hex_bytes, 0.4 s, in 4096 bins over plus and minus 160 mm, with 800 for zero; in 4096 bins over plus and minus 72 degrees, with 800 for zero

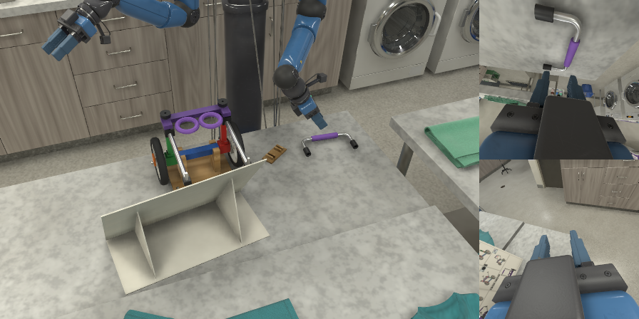R -504 647 1126, -61 42 -67, -74 0 67, 40. L 269 959 1224, 57 81 8, -19 3 98, 36. Base. Camera 1062, 0 68 73, 100 0 0

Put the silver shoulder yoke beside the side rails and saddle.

800800800800800800930778900A217FB7957C796F800800800
